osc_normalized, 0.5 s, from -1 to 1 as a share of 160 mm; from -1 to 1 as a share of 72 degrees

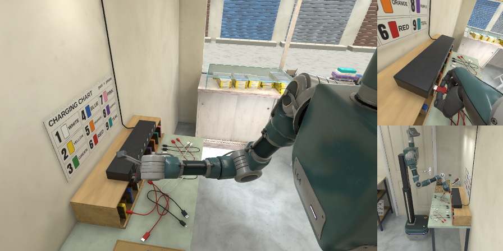R 537 -267 123, 44 -1 -90, 2 -100 2, 3, tips 18 36 106, 18 63 107, 6 45 62, -10 43 56, -22 42 51. Base. Camera 291 279 731, 8 -84 -54, -99 -12 3

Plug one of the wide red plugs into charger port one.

[-0.024, -0.003, 0.003, 0.000, 0.000, 0.000, 1.00, 0.000, 0.000, 0.000, -0.002, 0.008, 0.005, 0.000, 0.000, 0.000, 0.000, 0.000, 0.000, 0.000, 0.000, 0.000, 0.000, 0.000, 0.000]
